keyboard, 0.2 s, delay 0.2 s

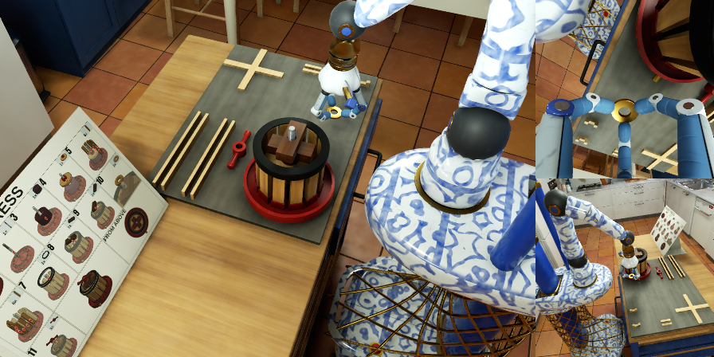R 154 812 827, -1 100 1, -94 -1 35, 31, tips 0 -24 132, 20 11 132, -20 11 132. Base. Camera 938, 0 79 62, 100 0 0

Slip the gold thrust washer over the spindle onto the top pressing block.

> a21 r40 s28 x15
